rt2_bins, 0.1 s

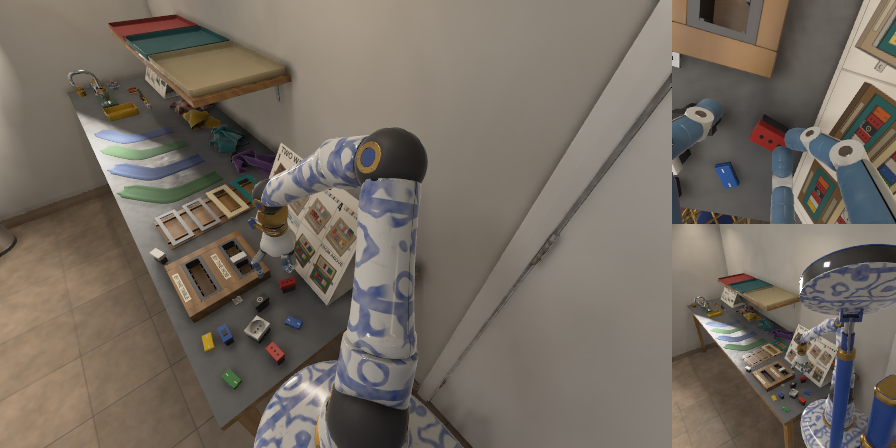R 487 -102 80, 2 0 -100, -24 -97 0, 40, tips 0 -64 146, 9 5 147, -9 4 146. Base. Head -39 45. Camera 4 100 742, 55 -44 -70, -63 -78 0

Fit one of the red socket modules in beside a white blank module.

0 121 124 125 128 129 125 184 128 128 128 128 128 128 128 128 128 128 128 128 128 128
